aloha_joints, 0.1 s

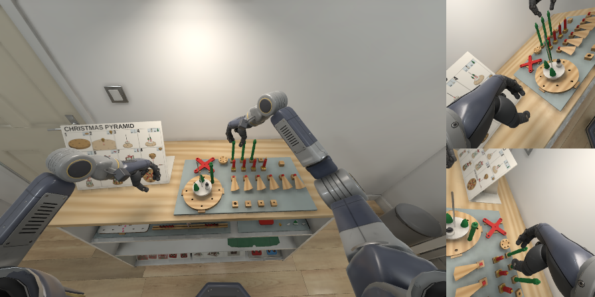R joints 18 72 -49 72 61 -82 -9, 608 -50 215, 2 -1 -100, 68 73 1, 32, tips 15 23 124, 23 70 126, 6 71 126, -10 40 66, -21 39 60. L joints 81 64 -73 114 75 -77 8, 434 267 162, -5 -13 -99, -94 35 0, 36, tips 15 -21 124, 24 -72 125, 6 -73 125, -10 -40 66, -21 -39 60. Torso joints 631. Base. Camera 117 2 619, 74 0 -67, 1 -100 0
[1.418, 1.123, -1.281, 1.989, 1.311, -1.336, 0.133, 0.38, 0.015, -0.021, 0.124, 0.024, -0.072, 0.125, 0.006, -0.073, 0.125, -0.010, -0.040, 0.066, -0.021, -0.039, 0.060, 0.317, 1.255, -0.860, 1.252, 1.061, -1.435, -0.155, 0.34, 0.015, 0.023, 0.124, 0.023, 0.070, 0.126, 0.006, 0.071, 0.126, -0.010, 0.040, 0.066, -0.021, 0.039, 0.060, 0.631, 0.000, 0.000, 0.000]

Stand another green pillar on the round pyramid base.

[1.418, 1.123, -1.281, 1.989, 1.311, -1.336, 0.133, 0.38, 0.015, -0.021, 0.124, 0.024, -0.072, 0.125, 0.006, -0.072, 0.125, -0.010, -0.040, 0.066, -0.021, -0.039, 0.059, 0.344, 1.268, -0.837, 1.180, 1.062, -1.424, -0.210, 0.33, 0.015, 0.023, 0.124, 0.024, 0.070, 0.126, 0.006, 0.070, 0.126, -0.010, 0.040, 0.066, -0.021, 0.039, 0.060, 0.631, 0.000, 0.000, 0.000]
